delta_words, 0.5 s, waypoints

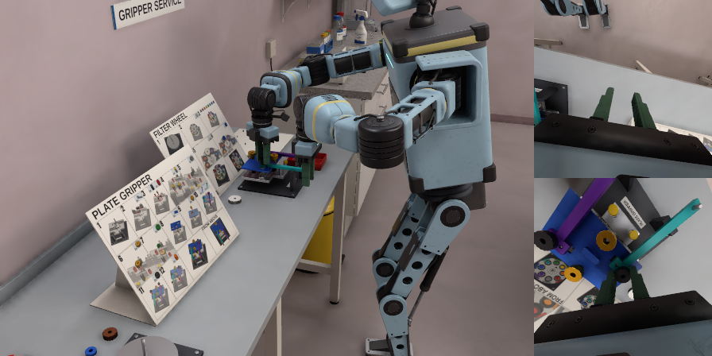R -23 718 1600, 0 100 0, 65 -1 -76, 25. L 106 655 1320, 0 100 0, -33 0 -94, 33. Base. Camera 828, -1 44 90, 100 1 0

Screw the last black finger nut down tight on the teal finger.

R right 1 down 1 cw 37 close 24 L down 1 near 1 cw 1 B500500500
